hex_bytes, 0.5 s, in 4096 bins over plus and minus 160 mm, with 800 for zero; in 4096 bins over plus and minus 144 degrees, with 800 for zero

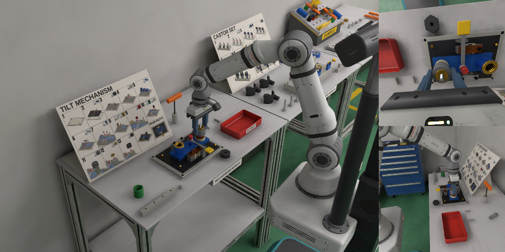R 42 993 1416, 0 100 0, -68 0 -74, 45. Camera 1081, 0 57 82, 100 0 0

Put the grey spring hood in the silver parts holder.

8257E6505800800800AEA
